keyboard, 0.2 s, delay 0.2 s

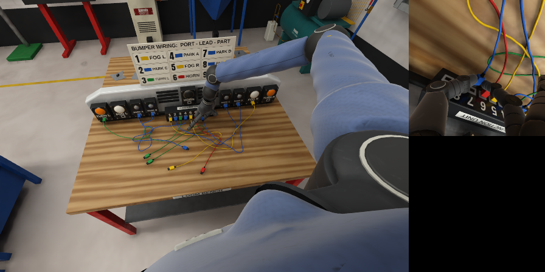R -4 845 781, -12 97 20, -79 3 -61, 61, tips 0 -10 172, 15 126 155, -15 21 180. Base. Head -30 53. Camera 1751, 0 80 60, 100 0 0

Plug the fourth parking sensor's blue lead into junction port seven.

> d11 f5 s2 q5 l1 x6 thumb 0 -3 1 middle 0 -5 -2
